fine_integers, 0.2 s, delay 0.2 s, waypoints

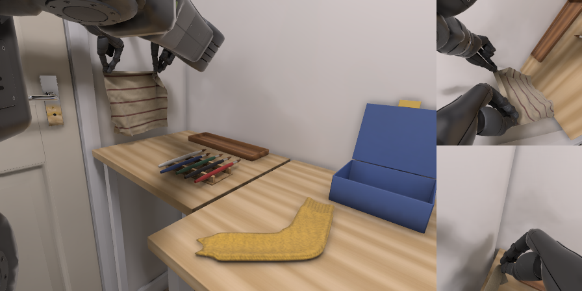R 702 -277 270, 33 22 -92, 57 -82 1, 0, tips 15 39 126, 24 49 125, 8 49 127, -10 43 56, -22 42 51. L 598 -125 266, 31 25 -92, -57 82 3, 0, tips 16 -44 124, 24 -50 125, 7 -48 126, -10 -43 56, -22 -42 51. Base. Camera -242 -285 273, 93 -22 -30, -22 -97 3
70244,-27697,27028,-28366,-8966,-5855,0,1523,3938,12605,2351,4924,12527,826,4921,12677,-1024,4313,5588,-2199,4171,5078,59795,-12549,26597,-8168,26320,2079,0,1625,-4381,12438,2435,-4982,12541,680,-4754,12587,-987,-4309,5575,-2174,-4168,5082,0,0,0

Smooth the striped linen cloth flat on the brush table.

71605,-26849,25608,-28083,-9103,-6521,0,1655,6056,11849,2070,3986,12126,558,3951,12105,-1072,4351,5544,-2148,4143,5097,61085,-11551,25177,-8034,25884,2241,0,1617,-5889,11865,2212,-4324,12275,475,-3919,12092,-999,-4336,5560,-2125,-4142,5103,8,-3,-4
